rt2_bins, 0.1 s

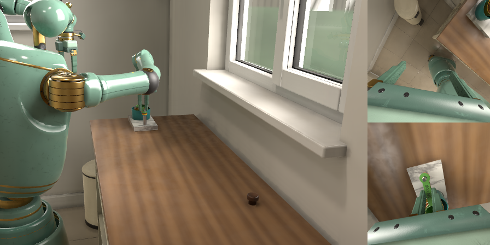R 583 44 87, 0 0 -100, -90 43 0, 15. L 366 303 246, 0 0 -100, 0 -100 0, 110. Base. Camera -349 -1294 541, 63 72 -30, 76 -65 3

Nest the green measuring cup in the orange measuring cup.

0 128 128 127 128 128 128 187 128 128 128 128 128 128 0 128 128 128
